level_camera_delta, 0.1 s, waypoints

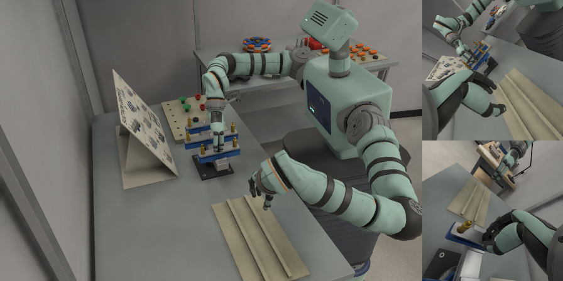R 7 622 835, -1 100 0, -5 0 -100, 19, tips 13 23 104, 19 54 106, 3 54 106. L 110 611 584, -1 100 0, 31 0 -95, 36, tips 13 -15 104, 18 -64 105, 3 -63 105. Base. Camera 750, -2 58 81, 100 3 0

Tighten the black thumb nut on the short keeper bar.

R499500501500568500485t501511497i499491497m500496498 L500499501500500500499t500500500 B500499500
